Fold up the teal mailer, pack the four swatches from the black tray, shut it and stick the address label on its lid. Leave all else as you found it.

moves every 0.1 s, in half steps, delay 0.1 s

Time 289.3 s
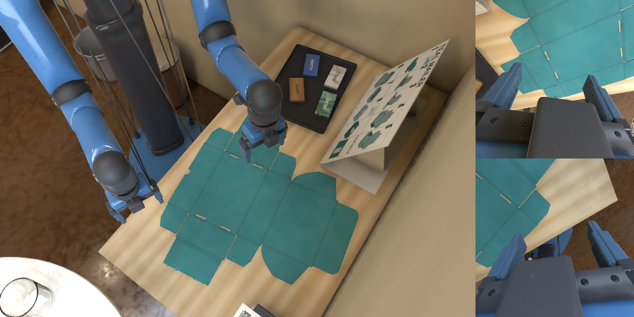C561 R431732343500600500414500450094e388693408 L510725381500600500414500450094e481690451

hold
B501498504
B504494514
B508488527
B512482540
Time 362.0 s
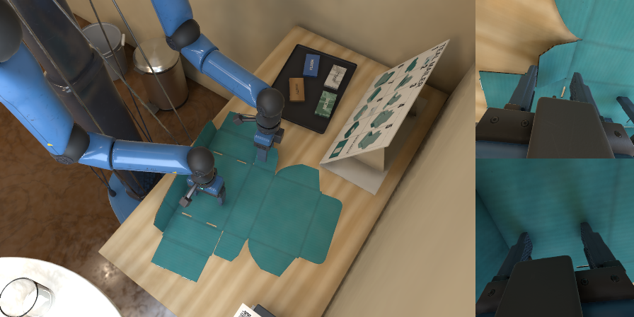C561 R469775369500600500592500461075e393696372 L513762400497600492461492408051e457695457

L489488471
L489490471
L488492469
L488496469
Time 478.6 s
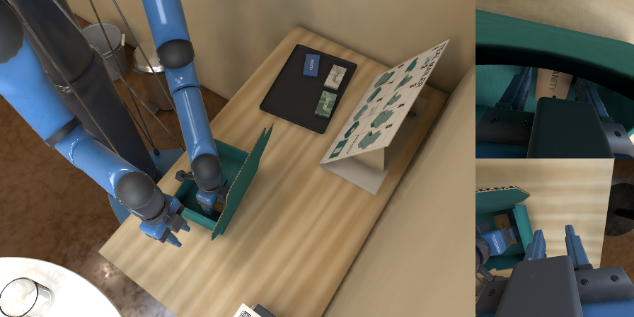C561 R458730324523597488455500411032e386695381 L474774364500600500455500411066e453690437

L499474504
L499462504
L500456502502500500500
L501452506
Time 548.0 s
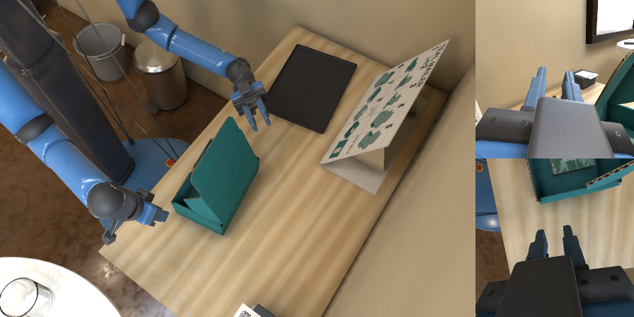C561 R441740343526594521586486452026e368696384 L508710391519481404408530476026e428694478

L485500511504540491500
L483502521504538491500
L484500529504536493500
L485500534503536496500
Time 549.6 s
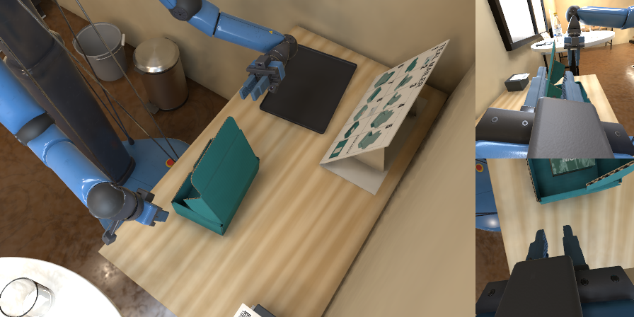C561 R441740343526594521586486452026e368696384 L500709414451487414417535543026e458683477

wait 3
L498498498
hold
L498500500
hold
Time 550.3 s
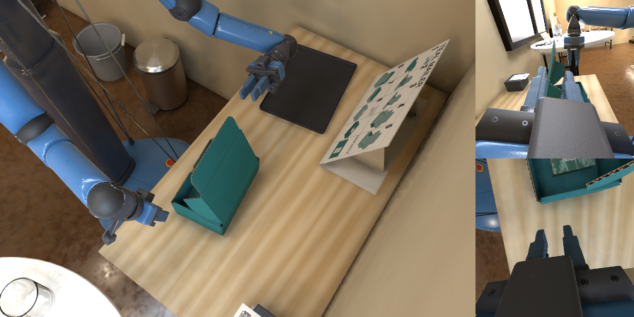C561 R441740343526594521586486452026e368696384 L500709414451487414417535543026e457683477

hold
L496498491
L490498480
L486500471
L482498466
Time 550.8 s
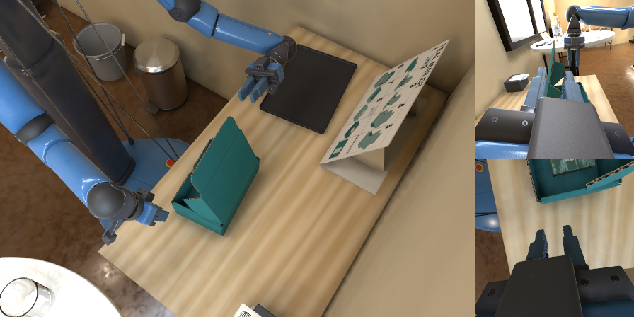C561 R441740343526594521586486452026e368696384 L499709411451487414417535543026e456684475

L481498462
L482498460
L481500462
L479500461
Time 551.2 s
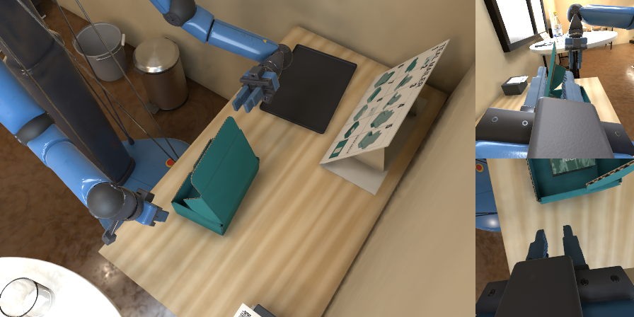C561 R441740343526594521586486452026e368696384 L494709402450487414417535543026e452685472

L481500463
L482500468
L483500472
L486498477
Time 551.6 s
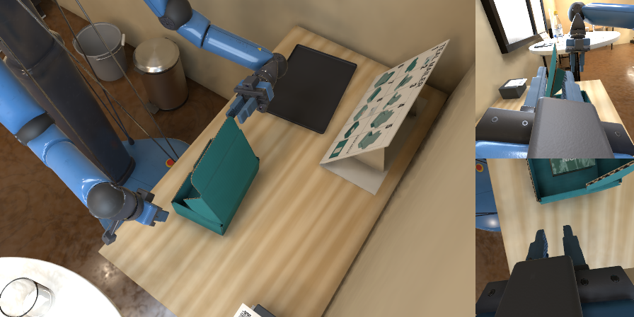C561 R441740343526594521586486452026e368696384 L490709394450487414417535543026e450686470

L495498487
hold
L500500500
hold
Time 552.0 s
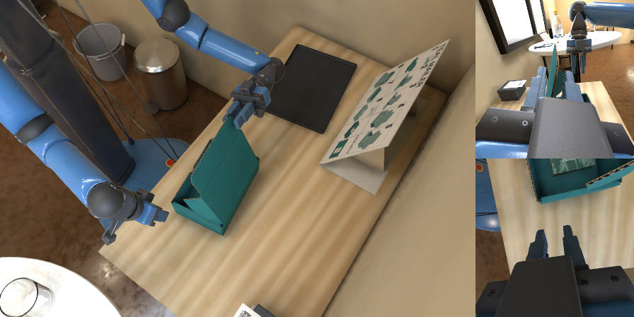C561 R441740343526594521586486452026e368696384 L489709392451487414417535543026e449686470

L500500500500500502474
hold
L500500500
hold
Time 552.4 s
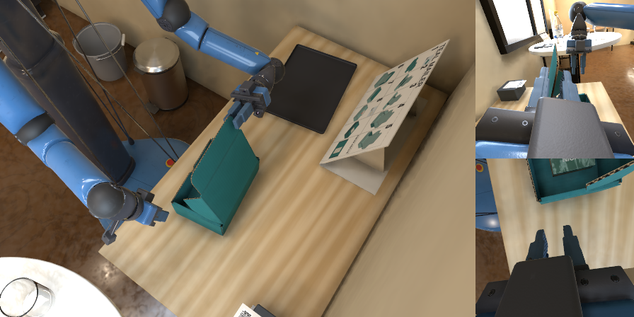C561 R441740343526594521586486452026e368696384 L489709392451486414416534543005e450686470

hold
hold
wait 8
L498502502498500498500
L493502505498500491500
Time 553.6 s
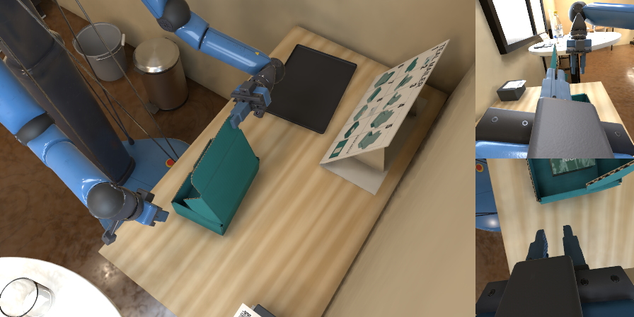C561 R441740343526594521586486452026e368696384 L489709392450487414417535543002e450686469

L489504506496500489500
L489506504494500489500
L489506504494500489500
L489506506494500489500
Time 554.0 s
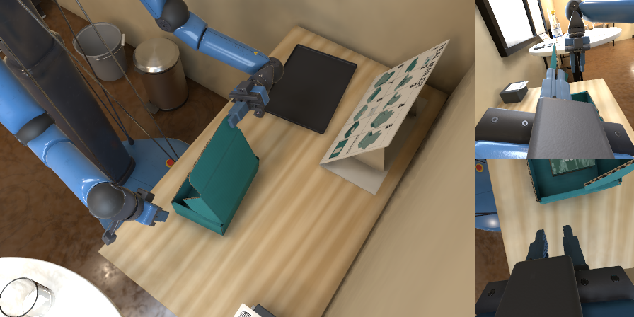C561 R441740343526594521586486452026e368696384 L487710393449487415420543541002e448687470

L489506506494500489500
L489508506494500489500
L487508505494500489500
L486508507496500489500
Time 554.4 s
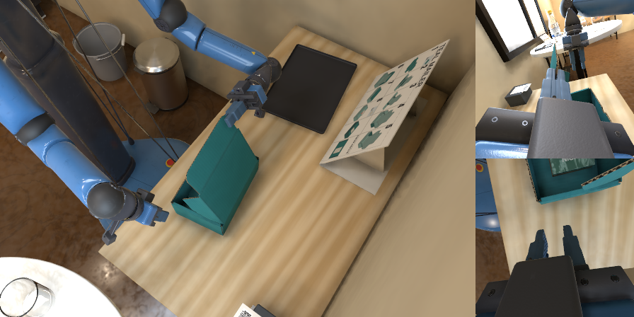C561 R441740343526594521586486452026e368696384 L485710394449488415424552538002e446688471

L487510505496500491500
L487510505496502491500
L487512505494502489500
L487512505494502489500
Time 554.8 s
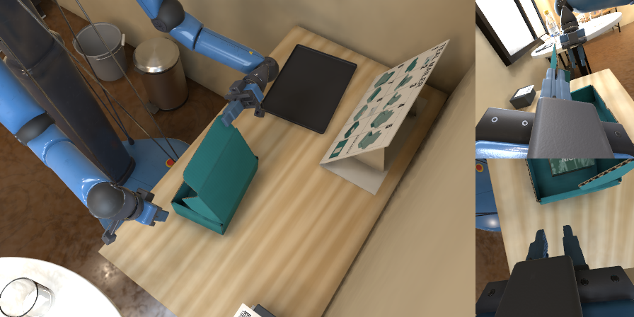C561 R441740343526594521586486452026e368696384 L483712395448489415428560536002e445689472

L489512506494502489500
L489512506496502489500
L489512506496502491500
L489512506496502491500
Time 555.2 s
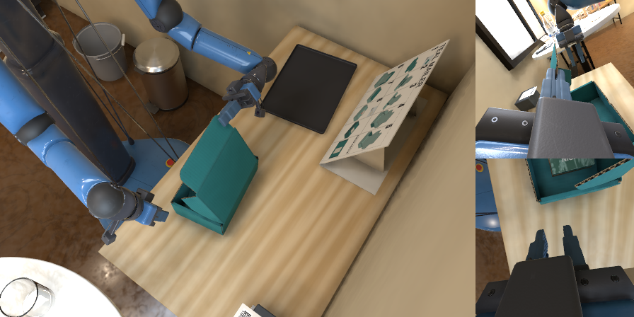C561 R441740343526594521586486452026e368696384 L481713396447490416434568533002e443689472

L486512507494502489500
L486514507494502489500
L486516507496502491500
L486516507498502491500
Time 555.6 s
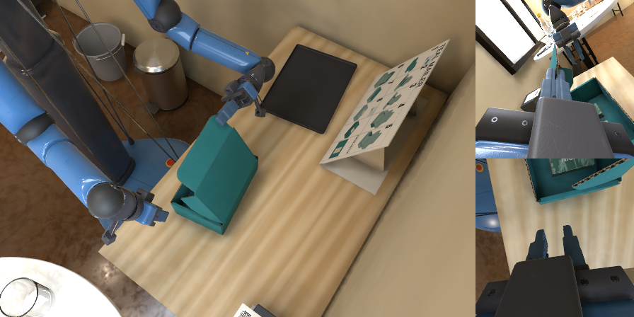C561 R441740343526594521586486452026e368696384 L480714396446491416441575529002e442690473

L491510504494500489500
L493508505494500489500
L493508505494500489500
L493508503493500486500
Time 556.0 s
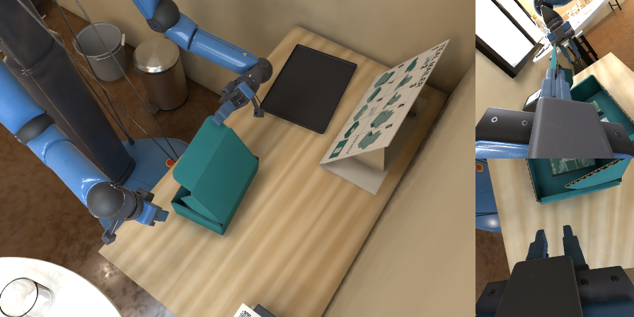C561 R441740343526594521586486452026e368696384 L477717398445492417447580527002e441691473

L493508503493500486500
L493508503494500489500
L493510503494500489500
L493510503493500486500
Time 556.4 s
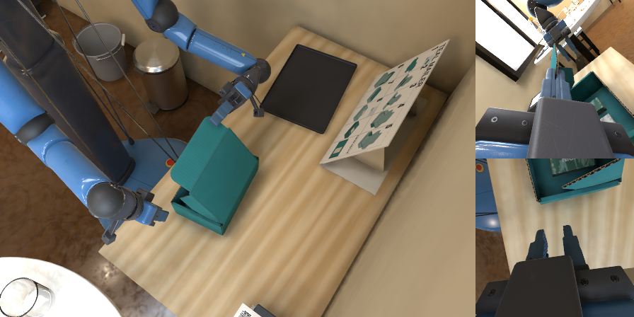C561 R441740343527594521586486452026e368696384 L475718399444493417454585524002e440691474

L496508501493500486500
L496508501493500486500
L494510501493500486500
L493510503492500488500
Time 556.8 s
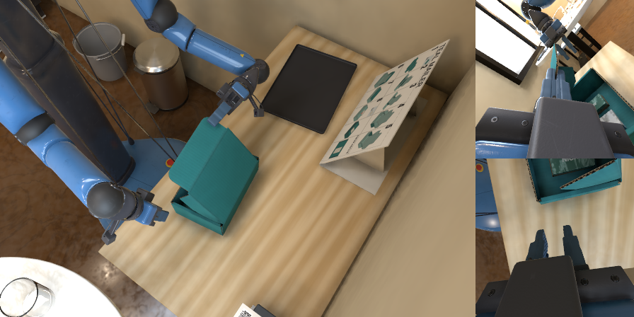C561 R441740343526594521586486452026e368696384 L474720399443494418462591520002e439691474

L493510503494500489500
L493510503493500486500
L496510501491500484500
L496512501489500482500
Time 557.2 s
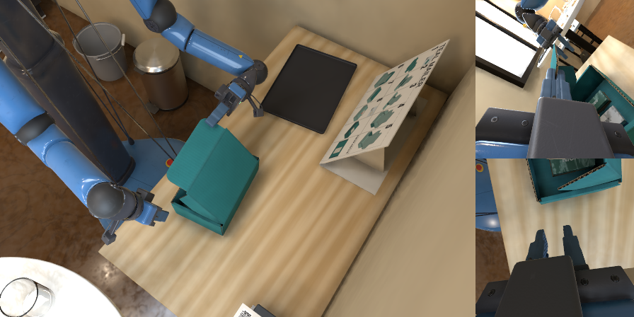C561 R441740343526594521586486452026e368696384 L473723400443496418471594515002e439691474

L496512501489500482500
L496512501491498482500
L496512501491498482500
L498510502489500482500
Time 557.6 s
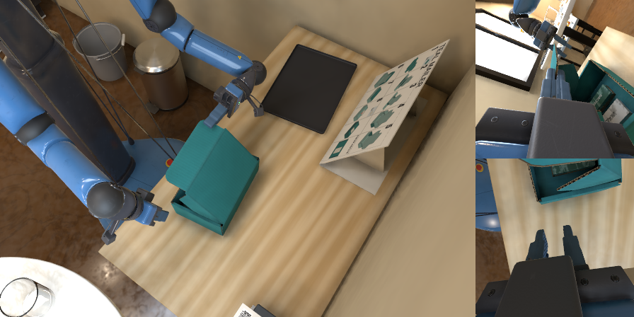C561 R441740343526594521586486452026e368696384 L471725401442498418484598509002e438692474

L498510502489500482500
L498510502489500482500
L496512501489500482500
L496512501489500482500
